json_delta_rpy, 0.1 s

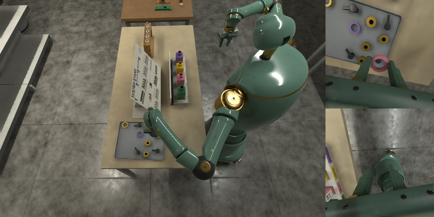R 370 -223 201, 0 0 -100, -58 -81 0, 40. L 272 535 155, 1 2 -100, -71 -70 -2, 39. Base. Camera 6 709 1071, 34 -31 -89, -72 -70 -3

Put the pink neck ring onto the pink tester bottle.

{"left": {"position": {"x": 4.9, "y": -19.4, "z": 4.0}, "grip": 0.31}}
